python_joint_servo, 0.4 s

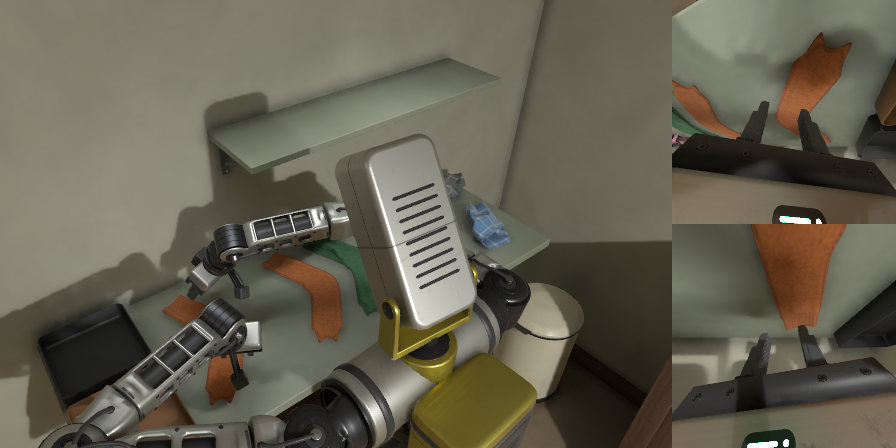R joints 98 -5 -97 62 -104 65 -128, 579 123 62, 51 20 -84, -36 93 0, 39. L joints 113 64 -104 139 -96 66 -137, 367 157 66, 38 -26 -89, 56 83 -1, 42. Torso joints 223. Base. Camera -303 468 917, 61 -52 -60, -65 -76 0
right.servo_j([1.718, -0.093, -1.691, 1.085, -1.820, 1.136, -2.236])
right.gripper.move(0.039)
left.servo_j([1.975, 1.119, -1.808, 2.424, -1.676, 1.159, -2.383])
left.gripper.move(0.042)
torso.move(0.223)
base.move(0.000, 0.000, 0.000)

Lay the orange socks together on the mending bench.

right.servo_j([1.639, -0.212, -1.732, 0.939, -1.858, 1.073, -2.237])
left.servo_j([1.892, 1.241, -1.913, 2.432, -1.817, 1.076, -2.478])
